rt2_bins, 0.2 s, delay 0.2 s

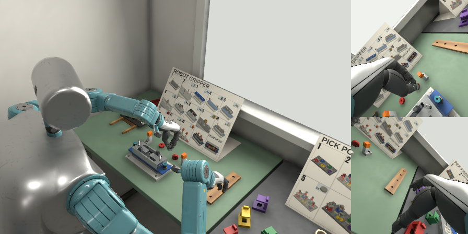R 488 -255 108, 0 0 -100, 100 0 0, 96, tips 15 -12 123, 21 106 124, 4 106 125. L 552 27 124, 1 -1 -100, -99 11 -1, 1, tips 16 -37 124, 21 -51 125, 4 -54 126. Base. Camera -133 -734 970, 56 60 -57, 75 -67 3

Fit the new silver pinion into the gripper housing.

0 128 128 128 128 128 128 0 128 128 128 128 128 128 128 128 128 112 149 120 128 127 138 255 128 128 128 128 128 128 128 128 128 128 128 128
